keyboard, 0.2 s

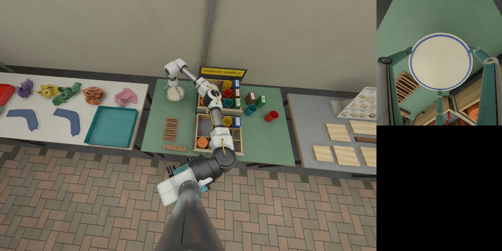R -119 963 682, 0 100 0, 99 0 14, 151, tips 0 -79 200, 72 42 200, -71 42 200. Base. Camera 1083, 0 93 36, 100 0 0

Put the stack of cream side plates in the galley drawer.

> d24 r25 s24 q6 x15 index 0 1 0 middle 0 1 0
